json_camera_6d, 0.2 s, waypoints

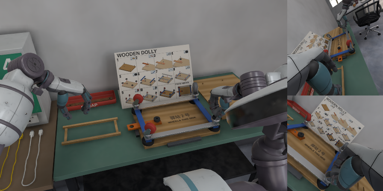R 329 73 1028, 3 77 63, -37 -58 73, 13, tips 21 41 152, 30 73 154, 6 75 155. L -259 65 897, 3 82 57, -83 34 -45, 42, tips 21 -27 153, 29 -90 155, 5 -89 155. Base. Camera 771, -3 -82 -57
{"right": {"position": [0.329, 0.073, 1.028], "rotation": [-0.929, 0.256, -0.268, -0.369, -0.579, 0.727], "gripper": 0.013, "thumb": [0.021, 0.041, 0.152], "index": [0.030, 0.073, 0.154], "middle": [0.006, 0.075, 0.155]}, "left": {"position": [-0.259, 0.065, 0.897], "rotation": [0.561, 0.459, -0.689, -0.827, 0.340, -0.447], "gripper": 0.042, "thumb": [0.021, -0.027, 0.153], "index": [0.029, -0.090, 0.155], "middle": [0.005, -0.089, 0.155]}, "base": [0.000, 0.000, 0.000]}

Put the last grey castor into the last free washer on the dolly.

{"right": {"position": [0.328, 0.074, 1.028], "rotation": [-0.978, 0.168, -0.125, -0.203, -0.611, 0.765], "gripper": 0.000, "thumb": [0.024, 0.066, 0.143], "index": [0.029, 0.059, 0.148], "middle": [0.006, 0.065, 0.150]}, "left": {"position": [-0.259, 0.065, 0.897], "rotation": [0.561, 0.459, -0.689, -0.827, 0.341, -0.447], "gripper": 0.042, "thumb": [0.021, -0.027, 0.153], "index": [0.029, -0.089, 0.154], "middle": [0.005, -0.090, 0.155]}, "base": [0.000, 0.000, 0.000]}
